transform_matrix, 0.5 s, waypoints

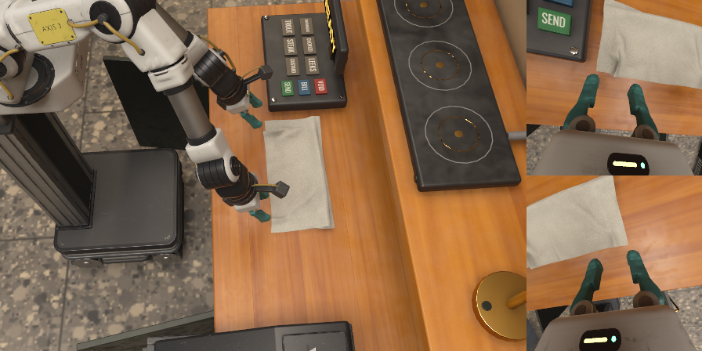R 516 -396 1001, 41 0 -91, 0 -100 0, 35. L 516 -155 989, 49 -3 -87, -7 -100 0, 42. Camera 492 -832 2013, 3 45 -89, 100 -7 0
right matrix: 0.912 -0.002 0.410 0.516 -0.004 -1.000 0.003 -0.396 0.410 -0.004 -0.912 1.001; gripper: 0.035
left matrix: 0.870 -0.067 0.489 0.516 -0.059 -0.998 -0.033 -0.155 0.490 0.000 -0.872 0.989; gripper: 0.042

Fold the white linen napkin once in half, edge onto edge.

right matrix: 0.912 -0.002 0.410 0.516 -0.003 -1.000 0.003 -0.396 0.410 -0.004 -0.912 1.001
left matrix: 0.876 -0.058 0.479 0.530 -0.053 -0.998 -0.024 -0.158 0.479 -0.005 -0.878 0.964; gripper: 0.025
